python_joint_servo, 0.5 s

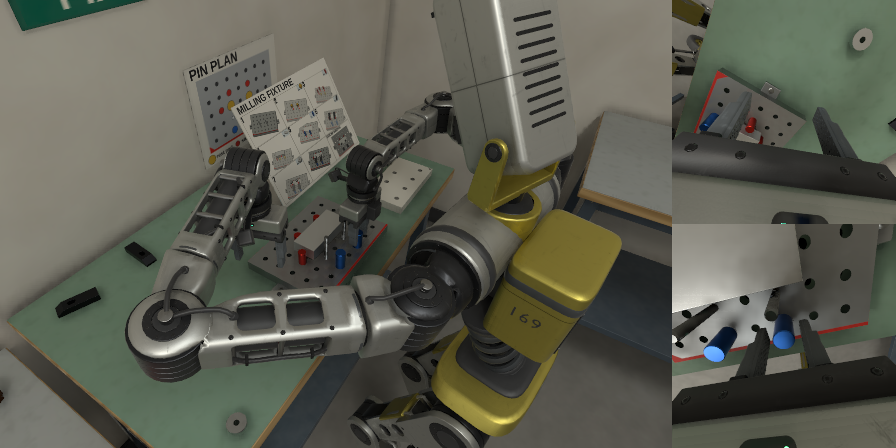R joints 86 23 -92 116 -95 88 -97, 338 -34 61, 0 0 -100, 17 -99 0, 37. L joints 100 58 -88 118 100 -97 1, 378 227 158, 0 0 -100, 86 50 0, 76. Torso joints 405. Base. Camera -83 535 740, 48 -56 -67, -74 -67 2
right.servo_j([1.507, 0.408, -1.608, 2.019, -1.651, 1.541, -1.699])
right.gripper.move(0.037)
left.servo_j([1.752, 1.020, -1.542, 2.065, 1.738, -1.684, 0.014])
left.gripper.move(0.076)
torso.move(0.405)
base.move(0.000, 0.000, 0.000)

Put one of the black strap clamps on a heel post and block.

right.servo_j([1.530, 0.411, -1.585, 2.025, -1.618, 1.561, -1.698])
right.gripper.move(0.036)
